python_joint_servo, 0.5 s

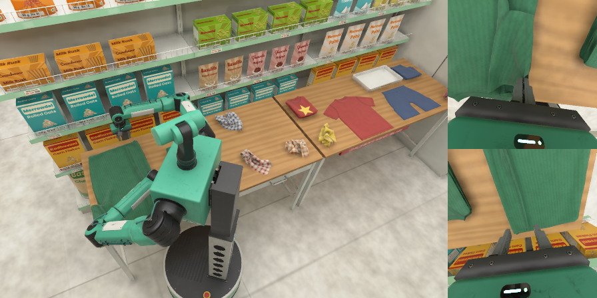R joints 60 53 -61 100 69 -96 91, 597 -345 1032, 4 -5 -100, 77 64 0, 50. L joints 55 4 -102 111 -127 88 61, 276 -101 875, -3 -3 -100, -77 -64 4, 2. Torso joints 768. Base. Camera -222 634 2359, 13 -62 -77, -97 -25 4
right.servo_j([1.041, 0.932, -1.073, 1.742, 1.208, -1.674, 1.588])
right.gripper.move(0.050)
left.servo_j([0.960, 0.066, -1.789, 1.935, -2.217, 1.541, 1.058])
left.gripper.move(0.002)
torso.move(0.768)
base.move(0.000, 0.000, 0.000)

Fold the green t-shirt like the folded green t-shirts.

left.servo_j([1.016, 0.226, -1.670, 2.007, -2.062, 1.480, 0.918])
left.gripper.move(0.003)
